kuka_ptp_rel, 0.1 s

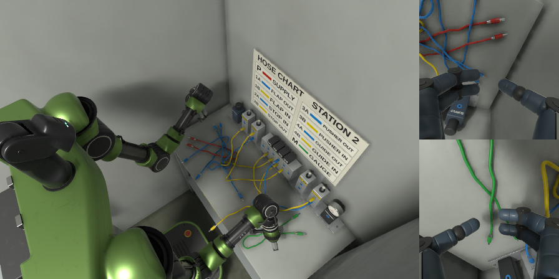R joints -5 1 103 -38 -113 -68, 475 -251 74, 16 0 -99, 44 90 7, 24, tips 0 -21 130, 12 20 131, -12 20 131. L joints 14 17 101 -44 -112 -108, 515 399 182, 0 0 -100, -26 97 0, 24, tips 0 21 130, 12 -20 131, -12 -20 131. Torso joints 707. Base. Camera 212 -380 1277, 22 48 -85, 83 -54 -10

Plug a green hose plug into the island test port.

R: PTP_REL {A1 1.47, A2 2.82, A3 -2.76, A4 0.79, A5 -0.02, A6 1.13}
R: GRIP(24.1)
L: GRIP(23.9)
